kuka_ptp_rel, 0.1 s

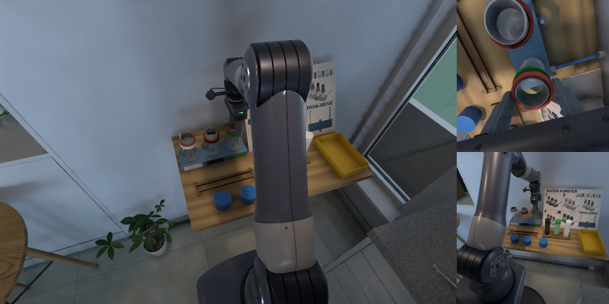R joints 8 45 67 0 67 82, 591 -74 148, 0 0 -100, 100 -1 0, 57. Torso joints 547. Base. Head -17 50. Camera 15 130 719, 62 -19 -76, -30 -95 0

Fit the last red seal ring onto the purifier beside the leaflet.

PTP_REL {A1 0.01, A2 0.07, A3 0.36, A4 0.00, A5 -0.43, A6 -0.02}
GRIP(54.1)
